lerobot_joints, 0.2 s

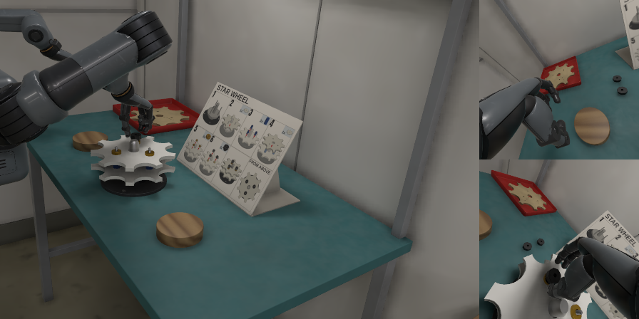R joints 118 48 -105 107 -101 55 -101, 504 28 1009, 0 -2 -100, 98 18 -1, 44, tips 17 17 124, 26 77 125, 6 77 124, -13 40 67. L joints 107 124 -102 124 -93 55 -138, 465 340 1068, 4 -13 -99, -97 -25 -1, 21, tips 17 -21 107, 26 -72 109, 6 -44 75, -13 -41 66. Torso joints 636. Base. Camera -216 -1130 1539, 65 64 -41, 72 -68 9
{"right_j1.pos": 118.4, "right_j2.pos": 48.3, "right_j3.pos": -104.8, "right_j4.pos": 107.4, "right_j5.pos": -100.7, "right_j6.pos": 55.0, "right_j7.pos": -100.7, "right_grip.pos": 45, "right_thumb_x.pos": 16.8, "right_thumb_y.pos": 16.8, "right_thumb_z.pos": 123.6, "right_index_x.pos": 26.2, "right_index_y.pos": 76.5, "right_index_z.pos": 124.9, "right_middle_x.pos": 5.6, "right_middle_y.pos": 77.2, "right_middle_z.pos": 124.5, "right_ring_x.pos": -13.1, "right_ring_y.pos": 40.0, "right_ring_z.pos": 66.5, "left_j1.pos": 106.6, "left_j2.pos": 123.9, "left_j3.pos": -102.4, "left_j4.pos": 124.3, "left_j5.pos": -92.7, "left_j6.pos": 55.4, "left_j7.pos": -138.3, "left_grip.pos": 22, "left_thumb_x.pos": 17.1, "left_thumb_y.pos": -20.7, "left_thumb_z.pos": 107.2, "left_index_x.pos": 26.3, "left_index_y.pos": -72.5, "left_index_z.pos": 108.7, "left_middle_x.pos": 5.6, "left_middle_y.pos": -43.6, "left_middle_z.pos": 74.5, "left_ring_x.pos": -13.2, "left_ring_y.pos": -40.6, "left_ring_z.pos": 66.2, "t1.pos": 635.6, "forward.pos": 0.0, "left.pos": 0.0, "turn_left.pos": 0.0}

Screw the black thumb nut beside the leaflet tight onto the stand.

{"right_j1.pos": 114.9, "right_j2.pos": 52.2, "right_j3.pos": -104.3, "right_j4.pos": 108.0, "right_j5.pos": -99.6, "right_j6.pos": 46.7, "right_j7.pos": -115.8, "right_grip.pos": 46, "right_thumb_x.pos": 16.9, "right_thumb_y.pos": 17.2, "right_thumb_z.pos": 123.7, "right_index_x.pos": 26.6, "right_index_y.pos": 76.9, "right_index_z.pos": 124.4, "right_middle_x.pos": 5.6, "right_middle_y.pos": 76.7, "right_middle_z.pos": 124.1, "right_ring_x.pos": -13.2, "right_ring_y.pos": 40.0, "right_ring_z.pos": 66.6, "left_j1.pos": 106.5, "left_j2.pos": 124.0, "left_j3.pos": -102.4, "left_j4.pos": 124.3, "left_j5.pos": -92.7, "left_j6.pos": 55.3, "left_j7.pos": -138.5, "left_grip.pos": 22, "left_thumb_x.pos": 17.1, "left_thumb_y.pos": -20.0, "left_thumb_z.pos": 107.4, "left_index_x.pos": 26.5, "left_index_y.pos": -73.0, "left_index_z.pos": 108.7, "left_middle_x.pos": 5.6, "left_middle_y.pos": -44.1, "left_middle_z.pos": 74.2, "left_ring_x.pos": -13.4, "left_ring_y.pos": -40.7, "left_ring_z.pos": 65.6, "t1.pos": 635.6, "forward.pos": 0.0, "left.pos": 0.0, "turn_left.pos": 0.0}
